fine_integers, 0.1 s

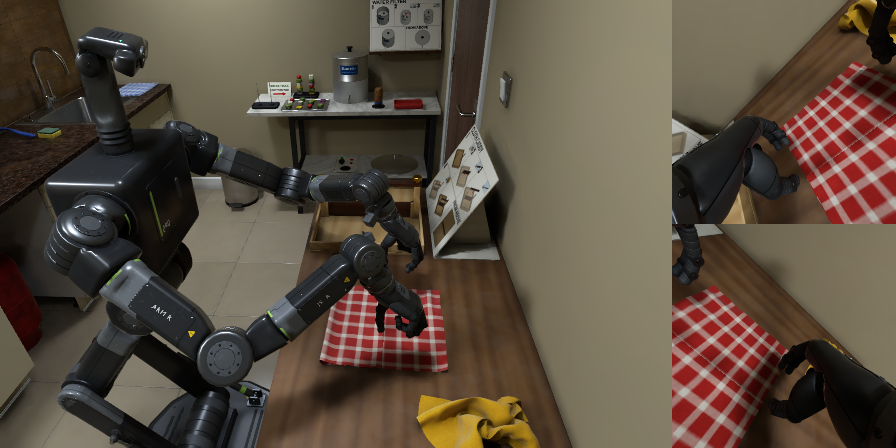R 575 -119 104, -16 -2 -99, 98 9 -16, 46, tips 15 16 125, 24 77 125, 7 77 125, -10 40 66, -21 39 59. L 580 109 106, -17 2 -99, -98 12 17, 46, tips 15 -16 124, 24 -77 125, 6 -77 125, -10 -40 66, -21 -39 60. Base. Camera 550 -842 833, -11 84 -54, 99 10 -4
57472,-11873,10403,-20412,-22320,1861,4578,1475,1634,12468,2381,7706,12536,657,7717,12544,-963,4039,6607,-2119,3920,5946,58045,10882,10609,20067,-22634,-1896,4580,1465,-1627,12425,2371,-7696,12532,622,-7717,12531,-1002,-3984,6608,-2126,-3921,5982,0,0,0

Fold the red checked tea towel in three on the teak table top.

57669,-11821,10299,-20409,-22320,1869,4607,1491,1674,12470,2378,7713,12534,654,7725,12540,-967,3966,6612,-2106,3920,5949,58235,10899,10495,20059,-22632,-1897,4606,1475,-1604,12425,2368,-7704,12530,618,-7725,12527,-1005,-3977,6610,-2111,-3922,5988,3069,-167,20
